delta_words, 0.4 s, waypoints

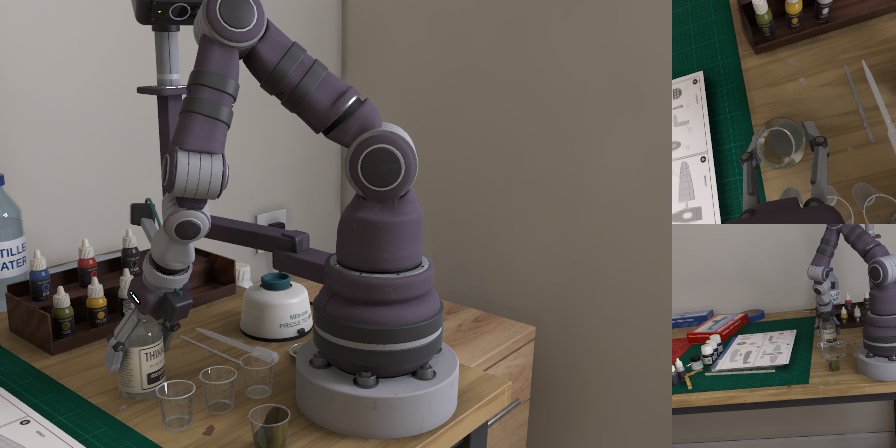R -207 331 715, -37 87 34, 67 0 74, 48. Camera 379, 0 26 97, 100 -1 0

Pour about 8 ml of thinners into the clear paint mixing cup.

R up 29 tipaway 0 close 12
